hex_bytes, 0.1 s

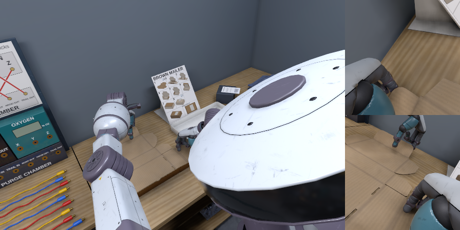R -1 786 787, -14 98 -14, -70 0 72, 49, tips 22 10 153, 22 106 155, 9 54 93. L -292 767 951, 2 97 -25, 7 -25 -96, 49, tips 21 -11 153, 21 -105 154, 9 -54 93. Base. Camera 808, -5 57 82, 100 9 0

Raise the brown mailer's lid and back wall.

80080080080080080098D80080080080080080080080080081983D7C3800800800969800800800800800800800800800800800800
